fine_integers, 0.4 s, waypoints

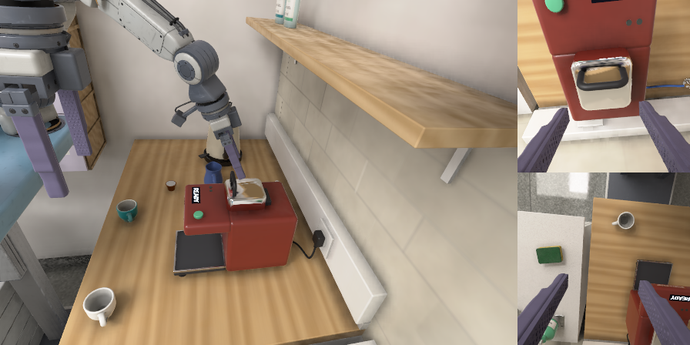R 548 -266 464, 0 0 -100, 0 100 0, 80. L 796 -41 317, 38 0 -93, 0 100 0, 80. Camera 701 -587 666, 22 80 -55, 98 -20 10
54813,-26604,46436,3,-31412,0,8000,79645,-4073,31685,33,27571,-30,7954

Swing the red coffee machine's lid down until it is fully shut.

54792,-26593,46454,2,-31416,2,8000,77164,-4048,38438,35,27583,-28,8000
